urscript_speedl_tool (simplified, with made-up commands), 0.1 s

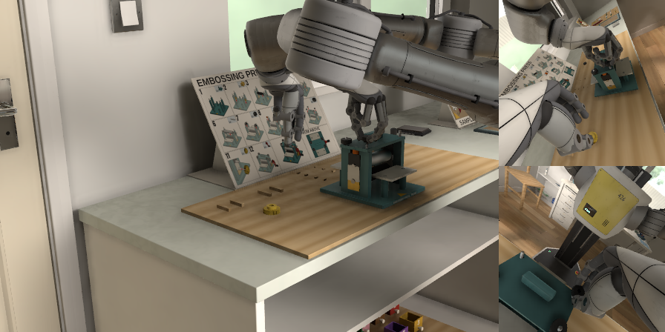R 246 355 1385, 3 100 0, 75 -2 -66, 13, tips 16 37 134, 26 67 135, 7 65 135, -11 46 60. L 73 323 1268, 0 100 0, -27 0 -96, 29, tips 15 -28 134, 25 -73 136, 7 -73 135, -11 -44 72. Base. Camera 1281, -1 29 96, 100 3 0

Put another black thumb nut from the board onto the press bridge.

right: speedl(in_tool([-0.001, -0.008, 0.019, 0.00, 0.00, 0.00]), a=5)
right: rq_move(254)
right: set_thumb([0.000, 0.000, 0.000])
right: set_index([0.000, 0.000, 0.000])
right: set_middle([-0.005, -0.013, -0.003])
right: set_ring([0.000, 0.000, 0.000])
left: speedl(in_tool([0.000, 0.000, 0.000, 0.00, 0.00, 0.00]), a=5)
left: rq_move(185)
left: set_thumb([0.000, 0.000, 0.000])
left: set_index([0.000, 0.000, 0.000])
left: set_middle([0.000, 0.000, 0.000])
left: set_ring([0.000, 0.000, 0.000])
set_base([0.000, 0.000, 0.00])
